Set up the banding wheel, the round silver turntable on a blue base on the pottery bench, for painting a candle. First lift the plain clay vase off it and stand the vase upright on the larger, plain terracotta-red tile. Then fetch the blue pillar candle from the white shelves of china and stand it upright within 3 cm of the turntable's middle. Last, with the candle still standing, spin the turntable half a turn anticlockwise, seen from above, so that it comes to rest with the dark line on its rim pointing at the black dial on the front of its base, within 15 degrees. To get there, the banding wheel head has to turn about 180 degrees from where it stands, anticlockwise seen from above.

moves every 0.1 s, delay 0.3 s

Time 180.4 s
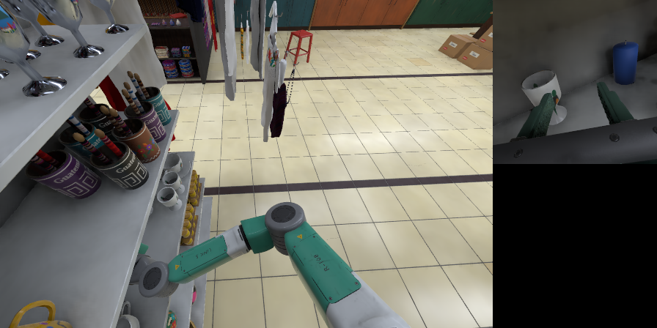C553 R391636271407518533534500594061e527609279

R483501534500520500500
R483500535500520500500
R484500535500520500500
R486500529500518500500
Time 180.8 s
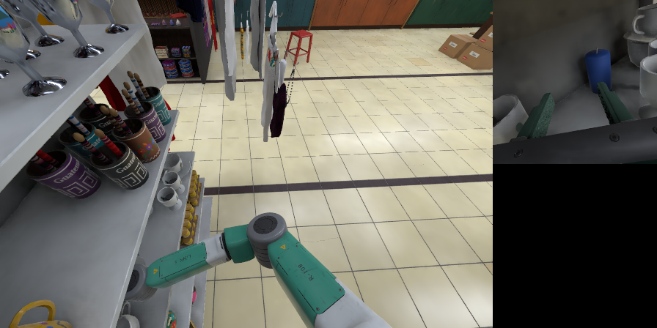C553 R383637286422518560561500579061e512611272

R489500522500514500500
R494500512500508500500
R498500504
hold
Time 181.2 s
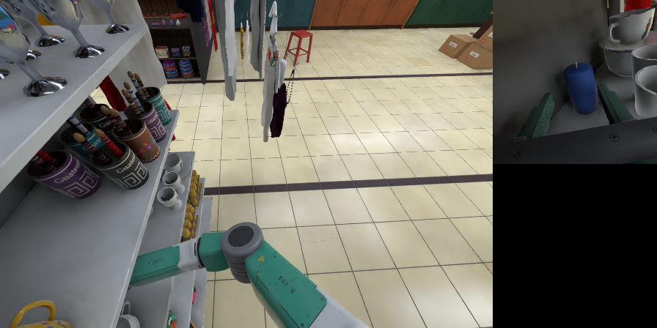C553 R377637299439517577578500562061e497608264

hold
hold
R496501507
R491503514
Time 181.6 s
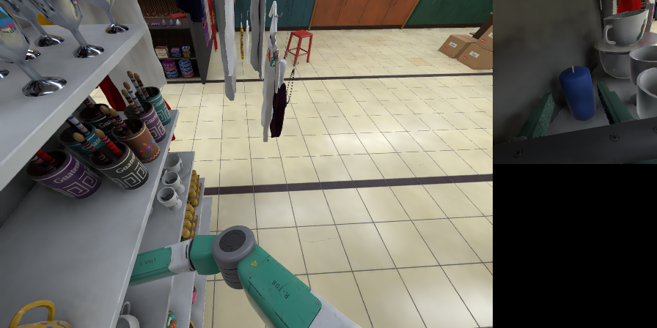C553 R377637300441518578580500560061e495608264

R488503518
R488503517
R490504515
R491503513
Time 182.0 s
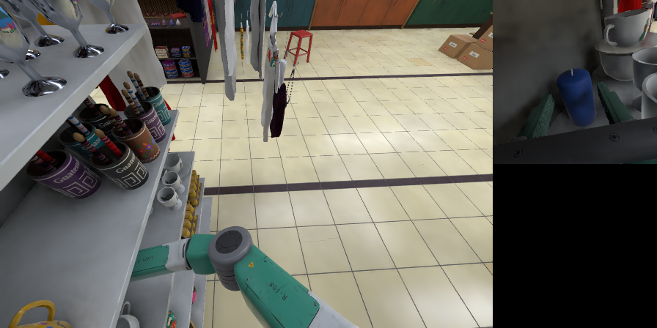C553 R373638304441517579580500560061e492606262

R495502507
R499501503
hold
R500500500500500500470
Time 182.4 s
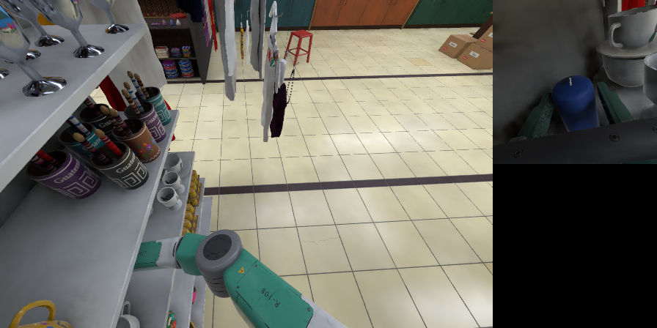C553 R370639310441517579580500560061e488603260

hold
hold
hold
hold
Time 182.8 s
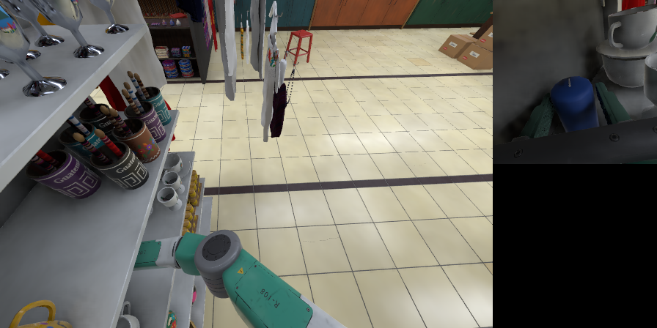C553 R370639310441517579580500560049e487603260

hold
R503495492500497500500
R507491483500493500500
R512492473500488500500
R515496466500484500500
R520498463500483500500
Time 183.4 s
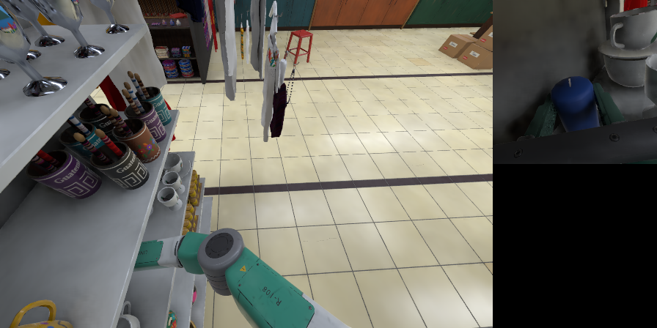C553 R371637306437518576577500564049e492604263

R526499466500482501500
R535499475500483501500e554509521
R543500484501484500500e559504522
R548500495501486500500e561500520
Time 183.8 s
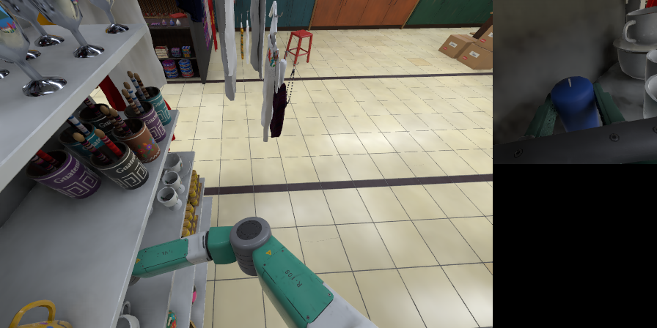C553 R379636292422518559560500580049e510610271

R549500503500488500500
R550500507500490500500
R549500507500490500500
R545500506500491500500
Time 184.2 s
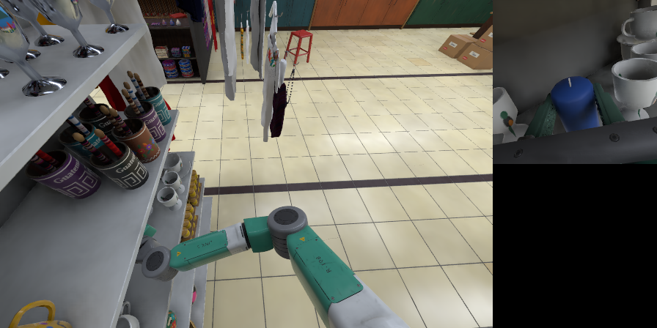C553 R398636288411518543543500590049e534611279

R539502505500492500500
R526506504500495500500
R513509502500497500523
R503507501
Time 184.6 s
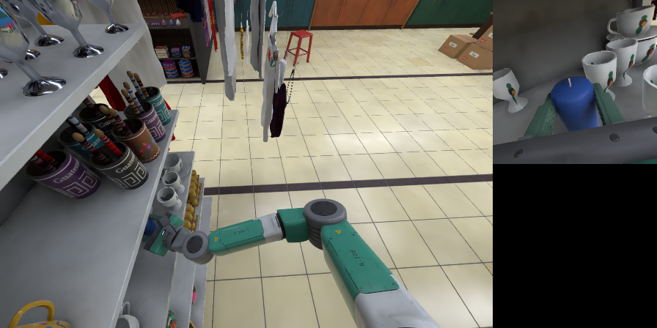C553 R417637291407518531532500595049e556607282

hold
hold
hold
hold
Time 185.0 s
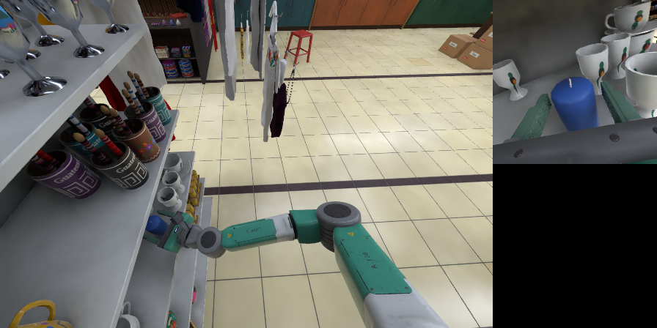C553 R421639291406518529529500596072e560609280

R512497496500504500500
R524494489500506500514
R529492476500503500500
R523492466500497501500
R509493463500490501500
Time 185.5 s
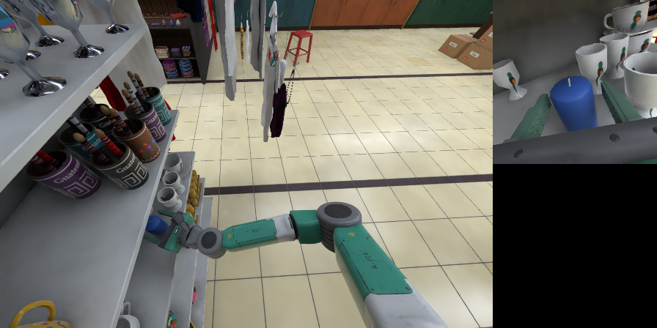C553 R422639291407518531531500595072e561609280

R496496463500485500500
R482497465500482500500
R473498466500482500500
R462499471499486500500
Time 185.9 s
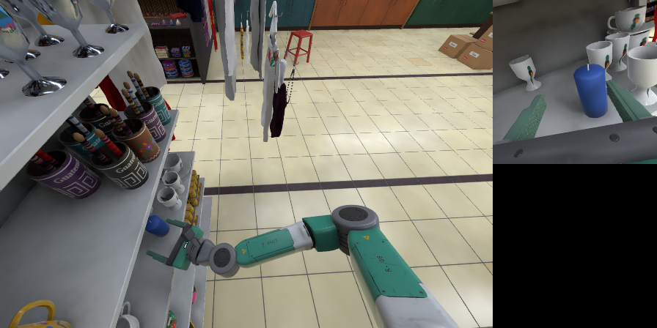C554 R431636277405517525526500597086e569607279

R454500477500491500500
R448501484e447505503
R447502489500500500500e445506498
R448502492499502500500e446504495
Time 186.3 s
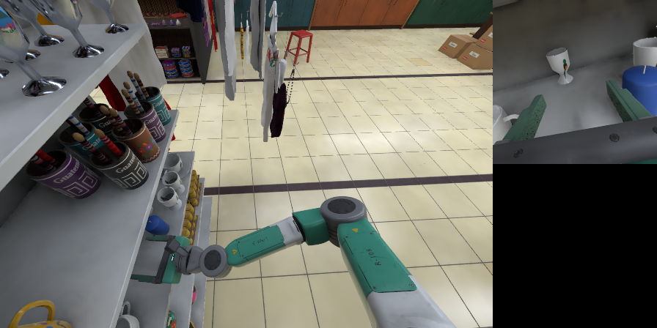C553 R421635265402518506506500600086e560605283

R450502493500503500500e448502493
R459502494e458502492
R471501495e470501493
R485500499e484500496
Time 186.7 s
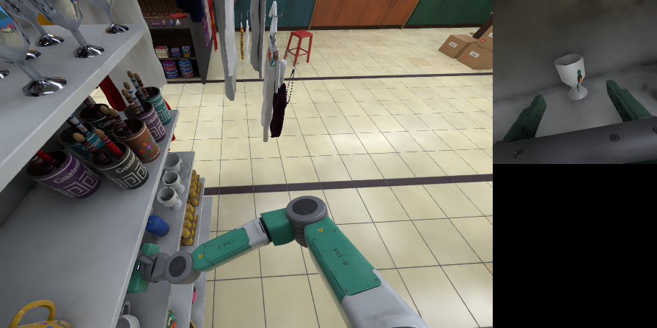C553 R399636260402517503503500600086e538607283

Re495500498
R500501501
hold
hold
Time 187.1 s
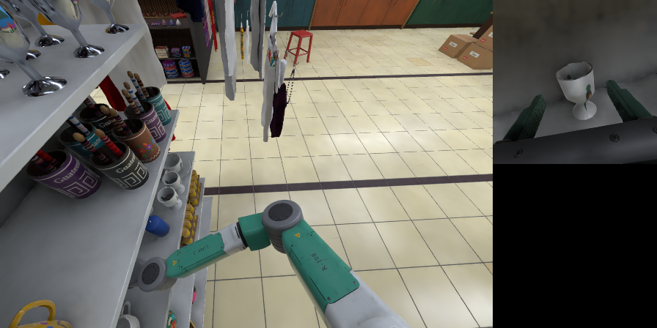C553 R386636258402517505505500600086e525607280

R490501501
R481503502
R474504502
R475505502
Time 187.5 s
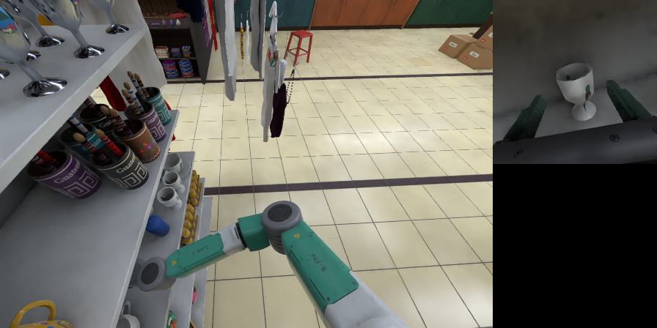C553 R386637258402517505505500600086e523607279

R477505502
R480504501
R488502501
hold
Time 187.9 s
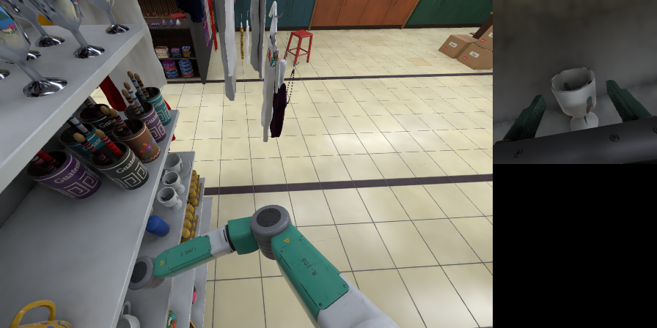C553 R375638259402517505505500600086e514608275

hold
R500500500500501500460
R500500500500500500460
R500500500500500500464
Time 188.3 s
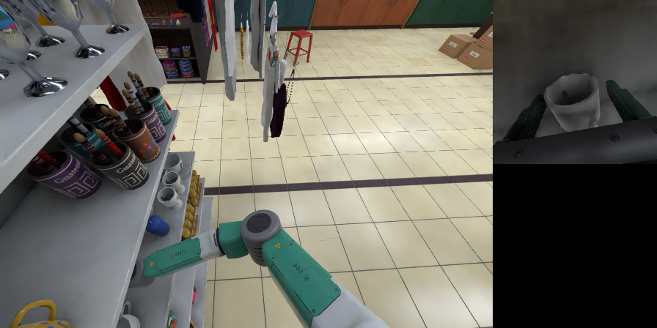C553 R371639259402517505505500600086e511608274

hold
hold
hold
R504495507500504500500
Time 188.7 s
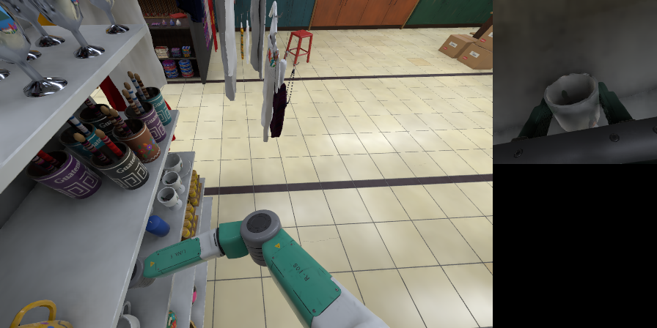C553 R371639259402517505505500600059e511608274

R509490516500509500500
R515492525500514500500
R518497530500517500500
R519500531500519500500
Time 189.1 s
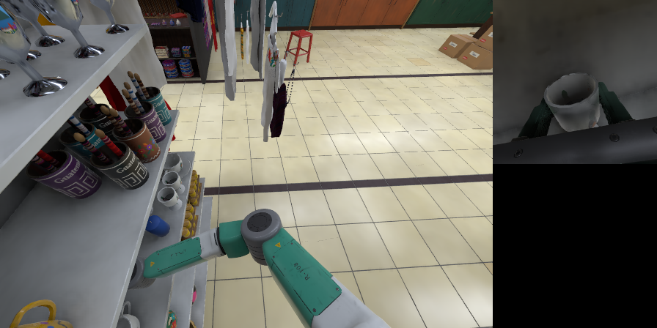C553 R373637262402517511511500599059e512607275

R520500532500519500500
R520500532500519500500
R519501530500518500500
R513505520500513500500
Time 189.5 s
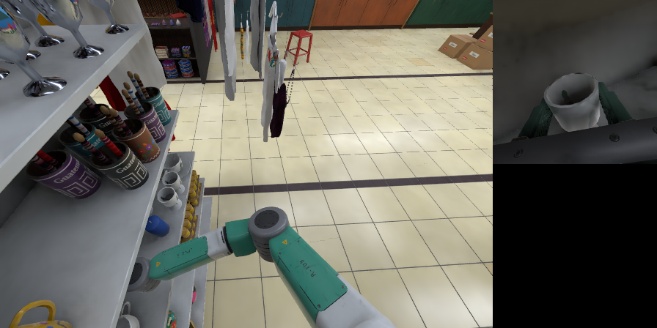C553 R381636275408518535536500593059e517609276

R507509511500507500527
R503508504500503500500
hold
hold
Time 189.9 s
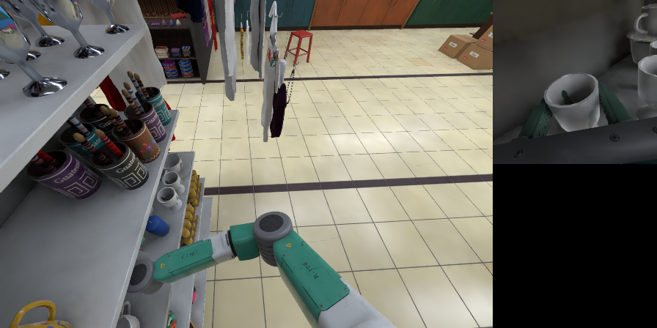C553 R387638284416518551552500585061e519613274

hold
hold
R510498494
R522497486
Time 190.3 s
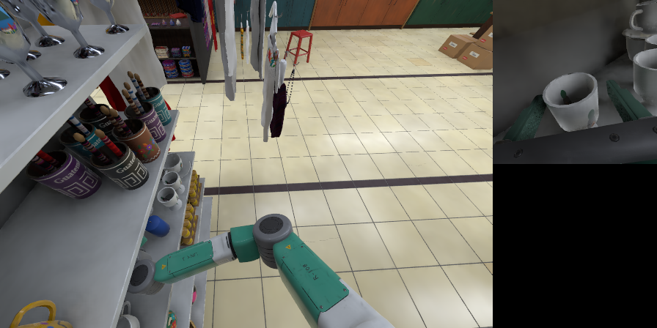C553 R387639284417518552553500585086e519613273

R535496478
R541495474500501500500
R544495473
R546496475
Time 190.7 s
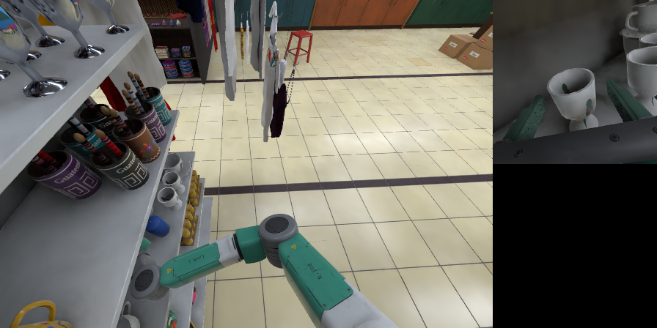C553 R395638279417518552553500585086e526616274

R548498482500498501500
R549501493500497501500
R548505508501494500500
R542507520501491500486
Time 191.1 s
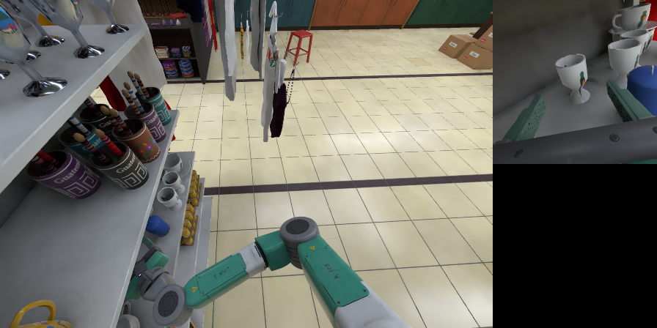C554 R414637269416518552553500585086e542619273

R529506534500488500500
R514503541499486500500e534468515
R505501538500487499500e522476511
R502501528500490499500e513486506
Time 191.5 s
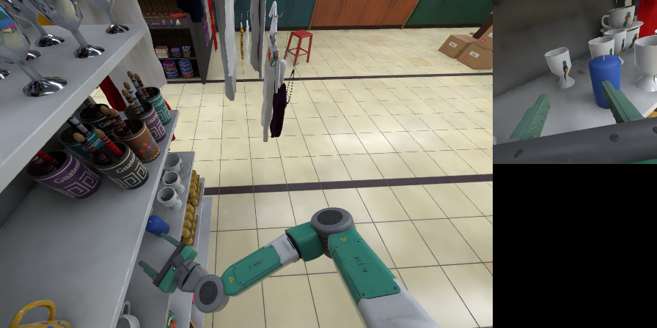C553 R431639276411517542543500590072e563609279

R501501514e506493502
R500500505e502498500
hold
hold
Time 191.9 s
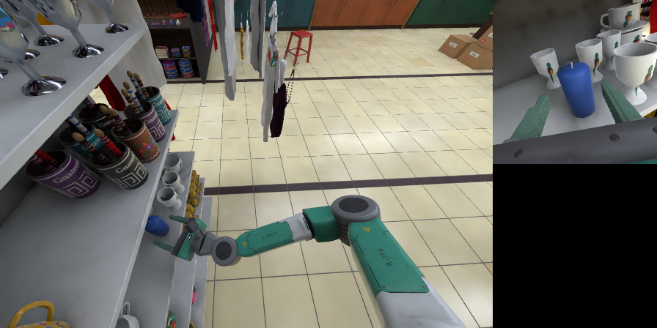C553 R432639287406518529530500596072e569602282

hold
R491502503
R482504505
R475504506
R476504506
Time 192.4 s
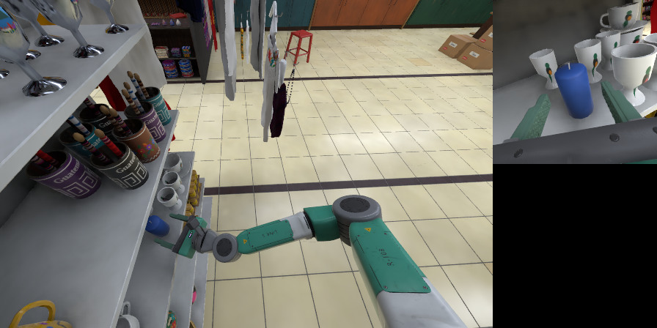C553 R432639288406518529530500596072e569602282

R478504506
R481503505
R489502503
R497501502500500500500
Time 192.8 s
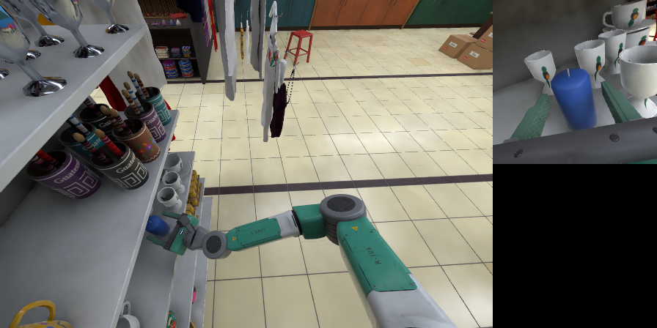C553 R423641290406518529529500596072e561604283

hold
R500500500500500500460
R499500500500500500460
R500500500500500500465
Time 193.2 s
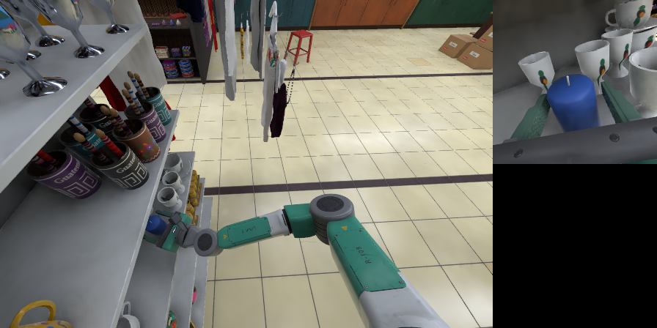C553 R418642292406518529529500596072e555605284

hold
hold
hold
R509493499
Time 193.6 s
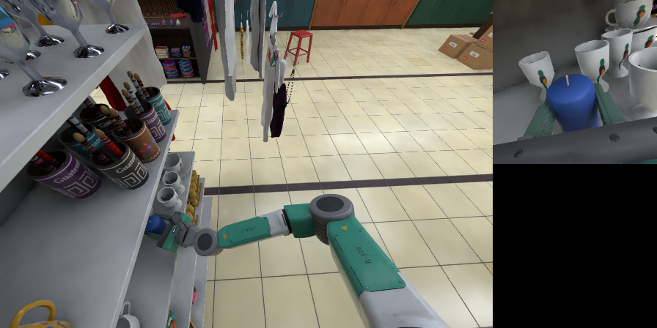C553 R418642292406518529529500596050e555605284

R520486498
R536485497
R547488495
R553487495
R551481498
